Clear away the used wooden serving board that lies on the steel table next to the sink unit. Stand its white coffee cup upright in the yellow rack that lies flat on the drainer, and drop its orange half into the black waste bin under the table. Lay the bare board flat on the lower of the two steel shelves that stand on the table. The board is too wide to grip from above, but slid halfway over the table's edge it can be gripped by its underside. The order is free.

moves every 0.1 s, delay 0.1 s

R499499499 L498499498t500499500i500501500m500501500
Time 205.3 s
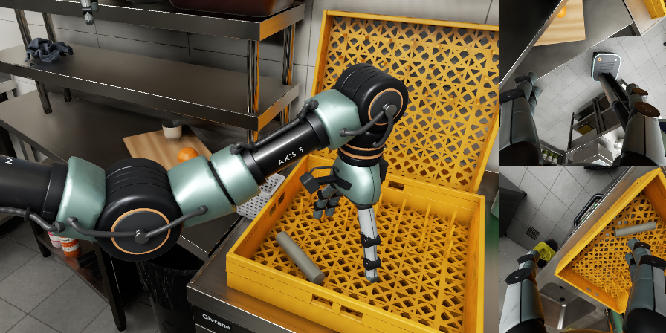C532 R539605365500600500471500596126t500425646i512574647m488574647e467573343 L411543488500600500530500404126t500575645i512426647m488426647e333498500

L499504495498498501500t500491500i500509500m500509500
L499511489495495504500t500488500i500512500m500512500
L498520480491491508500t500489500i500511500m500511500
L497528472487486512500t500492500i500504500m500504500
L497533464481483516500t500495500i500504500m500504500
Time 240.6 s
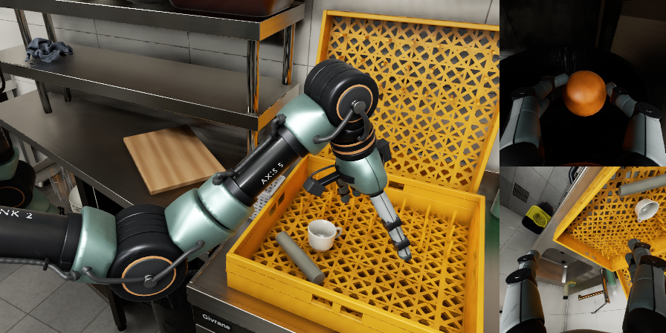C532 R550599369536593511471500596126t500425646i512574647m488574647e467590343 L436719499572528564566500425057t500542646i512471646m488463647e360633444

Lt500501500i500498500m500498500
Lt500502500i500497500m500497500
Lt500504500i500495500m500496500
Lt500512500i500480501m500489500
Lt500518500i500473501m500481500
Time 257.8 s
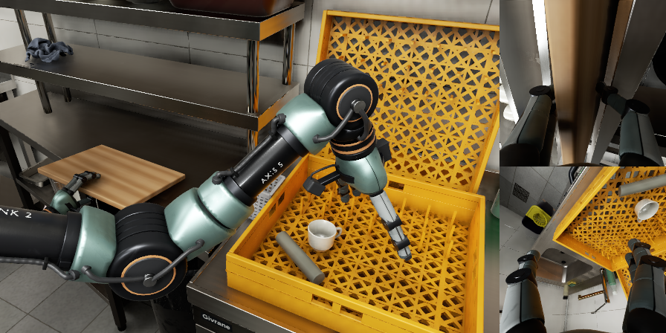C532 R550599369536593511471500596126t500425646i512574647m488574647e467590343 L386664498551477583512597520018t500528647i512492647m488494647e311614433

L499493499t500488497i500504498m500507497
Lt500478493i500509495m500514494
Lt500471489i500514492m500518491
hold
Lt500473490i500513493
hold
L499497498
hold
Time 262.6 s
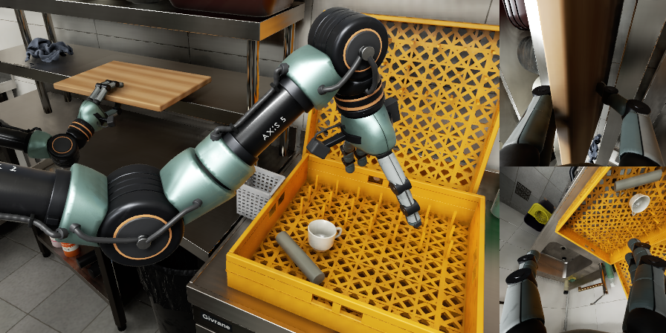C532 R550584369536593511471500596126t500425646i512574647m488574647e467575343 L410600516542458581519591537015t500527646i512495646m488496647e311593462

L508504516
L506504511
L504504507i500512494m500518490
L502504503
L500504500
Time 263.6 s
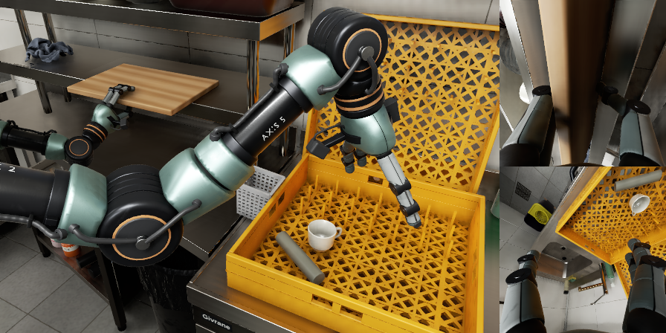C532 R550584369536593511471500596126t500425646i512574647m488574647e467575343 L415605524542458581519591537014t500527646i512495646m488496647e318597465

L499499498500500500500t500480494i500509496m500514493
L498499497t500493499i500503499m500505498
L498499497t500501500i500499500m500499500
L498499497t500502500i500498500m500498500
Lt500503499i500497499m500497499
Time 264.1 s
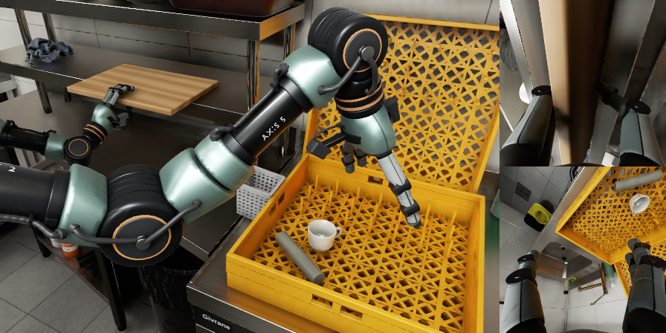C532 R550584369536593511471500596126t500425646i512574647m488574647e467575343 L414606524542459581519591537018t500528646i512493646m488493648e318597465

Lt500504499i500497499m500497499
Lt500511499i500481500m500482499
L499499498t500518500i500472501m500471500
L497499494498500501500t500519500
L494500489496500502500t500511500i500480500m500479500
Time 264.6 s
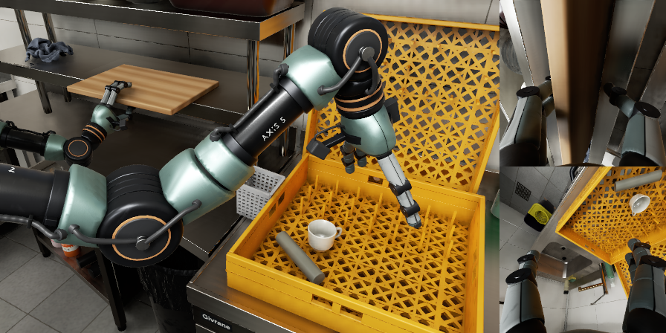C532 R550584369536593511471500596126t500425646i512574647m488574647e467575343 L414606523542459581519591537054t500543646i512472647m488473647e318597464

L490500483494500503500t500503500
L488500477492500504500t500497500
L486500474491500504500t500494500
L486500473491500504500
L486502473491500505500
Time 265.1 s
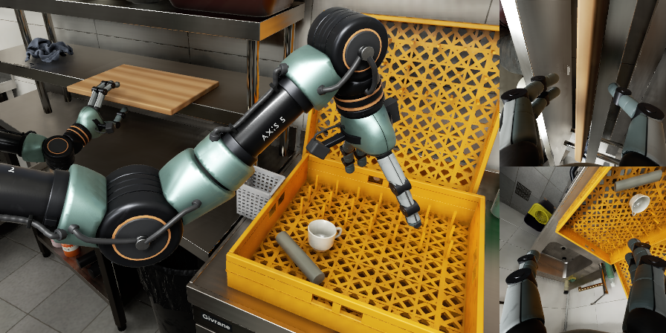C532 R550583369536593511471500596126t500425646i512574647m488574647e467575343 L408607512544473586512596523072t500546646i512457646m488457647e310594457

L487503475491501505500
L490506482493501504500
L493511488495500503500
L497516495497500501500
L500517501499501500500
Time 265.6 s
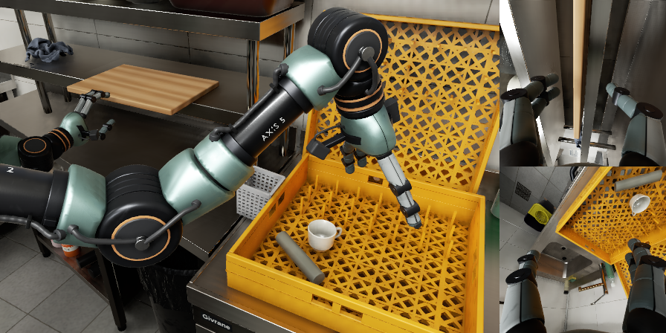C532 R550584369536593511471500596126t500425646i512574647m488574647e467575343 L403611502546489588505599510070t500545645i512457646m488457647e303590442

L501514503
L500510503
L501505504
L503500507
L505499512499500501500
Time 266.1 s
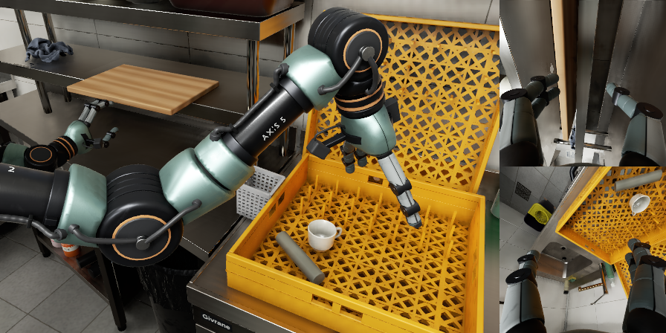C532 R550584369536593511471500596126t500425646i512574647m488574647e467575343 L404617504546489588505599510070t500545645i512457646m488457647e305592442

L508499517
L511499521498500501500
L512499524497500501500
L513499526496500502500
L514498527496499502500
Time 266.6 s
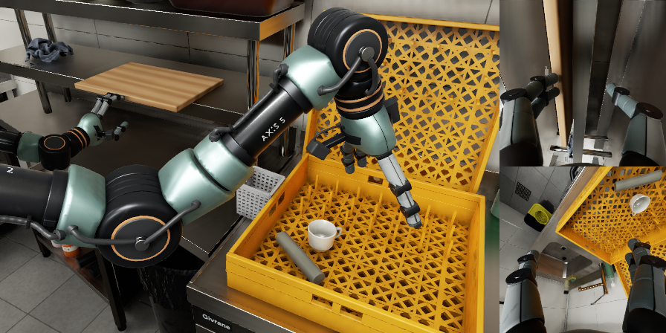C532 R550584369536593511471500596126t500425646i512574647m488574647e467575343 L410617516547493588503600506070t500545645i512457646m488457647e308592457

R499499500 L514499528496500502500
L513499527497500502500
L513499526497500501500
L511499523
L508498518
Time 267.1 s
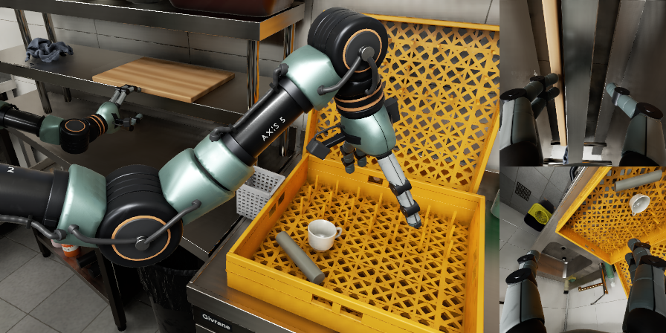C532 R550584369536593511471500596126t500425646i512574647m488574647e467575343 L418617530547499588501600501071t500545645i512457646m488457647e316588477

L506499512
L503499506
hold
Li500501501m500501500
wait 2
L497499495
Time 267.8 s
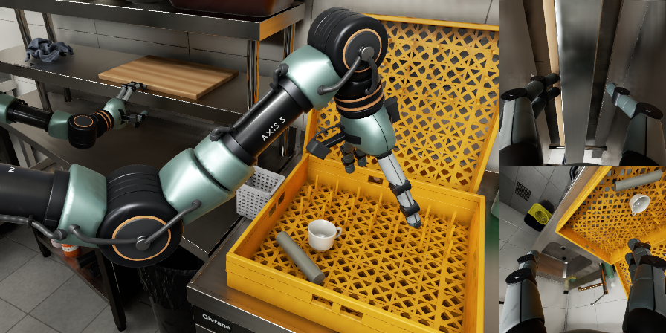C532 R550584369536593511471500596126t500425646i512574647m488574647e467575343 L420617535547499588501600500070t500545645i512457647m488457647e319587481

L495499490t500504500i500496500m500495500
L491499484t500512500i500487499m500487500
L488499478t500517500i500480499m500480500
L486502473501500500500
L484505470503500499500t500511500
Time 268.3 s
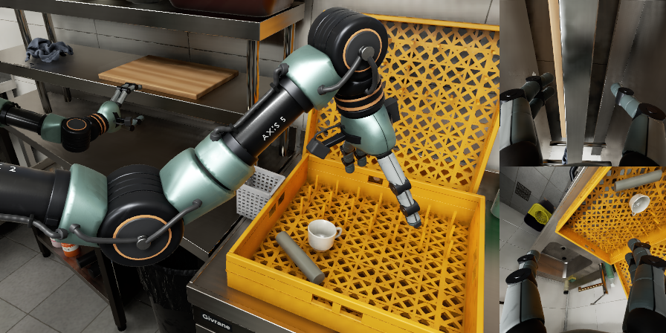C532 R550584369536593511471500596126t500425646i512574647m488574647e467575343 L417617529547500588500600500092t500555646i512446647m488445647e316587477

L484507470504500498500t500506500i500497500
L485508471504500497500
L487508476504500498500t500499500
L491506484503500499500t500499500
L495503492
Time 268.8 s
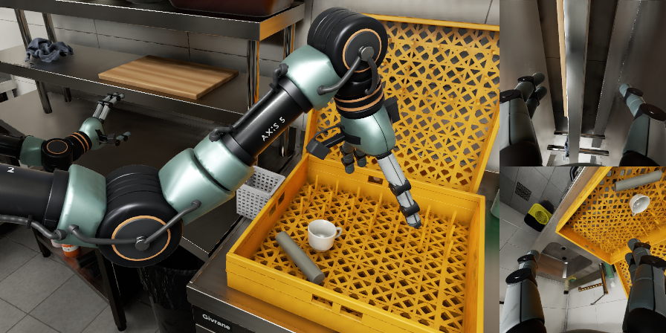C532 R550584369536593511471500596126t500425646i512574647m488574647e467575343 L409621514546493588503600506111t500565646i512437647m488437647e309594454

L498500497
hold
hold
hold
hold
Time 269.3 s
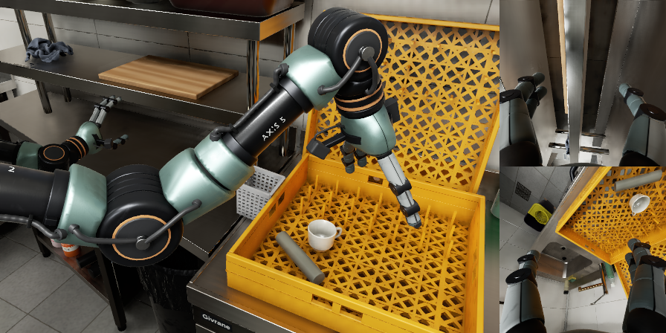C532 R550584369536593511471500596126t500425646i512574647m488574647e467575343 L408622512546492588504600507110t500564646i512437647m488437647e309595450

hold
hold
hold
hold
hold
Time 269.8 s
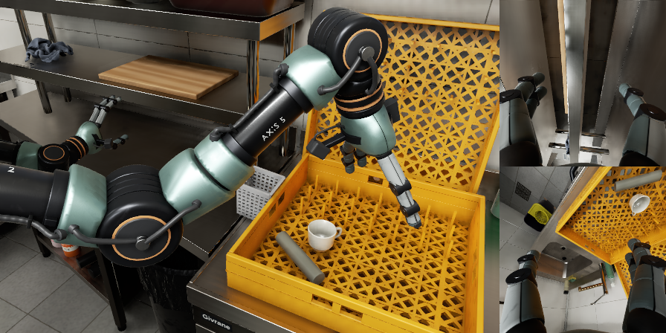C532 R550584369536593511471500596126t500425646i512574647m488574647e467575343 L408622512546492588504600507110t500564646i512437647m488437647e309595450

hold
hold
hold
hold
hold
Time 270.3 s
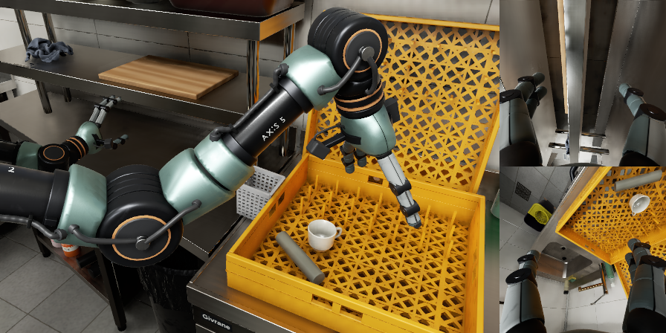C532 R550584369536593511471500596126t500425646i512574647m488574647e467575343 L408622512546492588504600507110t500564646i512437647m488437647e309595450

done
